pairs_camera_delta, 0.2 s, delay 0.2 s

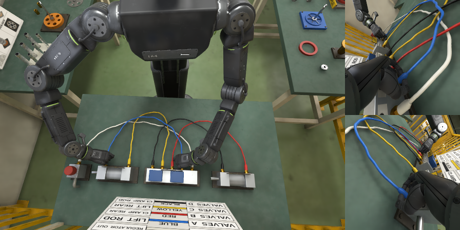R -329 219 897, 0 49 87, 100 4 -3, 3, tips 15 28 89, 16 50 91, 6 38 53, -8 36 47, -18 35 43. L 46 238 888, 0 53 85, 100 5 -3, 3, tips 17 -27 90, 17 -49 91, 6 -38 52, -9 -36 47, -18 -35 43. Base. Camera 950, -1 -34 -94

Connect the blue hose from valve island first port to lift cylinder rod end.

R: position x=+0 y=+4 z=-2 rotation rx=-0.3 ry=-0.3 rz=+0.1 grip=-3 thumb thumb_x=+1 thumb_y=+7 thumb_z=-3 index index_x=+1 index_y=-8 index_z=-4 middle middle_x=+0 middle_y=+0 middle_z=+0 ring ring_x=+0 ring_y=+0 ring_z=+0 little little_x=+1 little_y=-1 little_z=+1 | L: position x=+0 y=+4 z=-1 rotation rx=-0.2 ry=+0.0 rz=-0.1 grip=-3 thumb thumb_x=+1 thumb_y=-8 thumb_z=-4 index index_x=+1 index_y=+8 index_z=-4 middle middle_x=+0 middle_y=+0 middle_z=+0 ring ring_x=+0 ring_y=+1 ring_z=+0 little little_x=+0 little_y=+0 little_z=+0 | base forward=+0 left=+0 turn_left=+0.0
